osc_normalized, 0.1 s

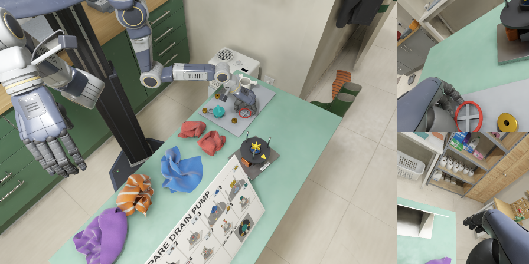R 544 -60 527, 0 0 -100, 100 0 0, 96, tips 15 -12 123, 21 106 124, 4 106 125, -13 107 122, -28 104 102. L 317 549 24, 0 0 -100, -67 -74 0, 35, tips 15 -12 124, 15 -81 126, 6 -43 70, -10 -40 62, -21 -40 56. Base. Camera 929 82 966, -54 20 -82, 44 90 -7

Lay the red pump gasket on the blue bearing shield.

[0.000, 0.000, 0.000, 0.000, 0.000, 0.000, -1.00, 0.000, 0.000, 0.000, 0.000, 0.000, 0.000, 0.000, 0.000, 0.000, 0.000, 0.000, 0.000, 0.000, 0.000, 0.000, 0.000, 0.000, 0.000, 0.000, 0.000, 0.000, 0.57, 0.000, 0.000, 0.000, 0.000, 0.000, 0.000, 0.000, 0.000, -0.009, 0.000, -0.006, -0.002, -0.002, 0.000, -0.010, 0.000, 0.000, 0.000]
